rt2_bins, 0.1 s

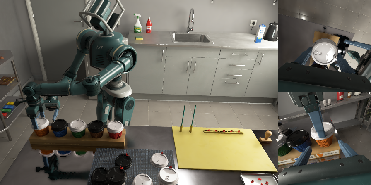R 541 94 89, 62 69 -37, 74 -67 0, 89. L 588 146 123, 0 0 -100, -67 -75 0, 82. Base. Camera 808 1206 898, -57 -64 -52, -75 66 3

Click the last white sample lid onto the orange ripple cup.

0 128 128 128 128 128 128 50 127 128 126 128 128 128 85 128 128 128
